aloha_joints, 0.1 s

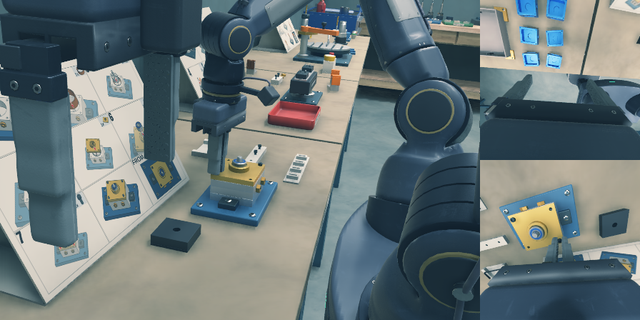R joints 14 31 39 113 -46 59 -119, 403 -134 77, 2 0 -100, 17 99 0, 7. L joints -9 -11 -19 97 -23 90 -11, 303 385 283, 0 0 -100, 0 -100 0, 110. Torso joints 529. Base. Camera 167 624 402, 23 -90 -36, -96 -27 7
[-0.152, -0.193, -0.339, 1.691, -0.408, 1.567, -0.194, 1.00, 0.251, 0.534, 0.673, 1.975, -0.796, 1.026, -2.082, 0.07, 0.529, 0.000, 0.000, 0.000]

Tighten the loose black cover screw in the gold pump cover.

[-0.152, -0.193, -0.339, 1.690, -0.408, 1.568, -0.195, 1.00, 0.162, 0.511, 0.568, 1.969, -0.752, 1.006, -1.637, 0.00, 0.529, 0.000, 0.000, 0.000]
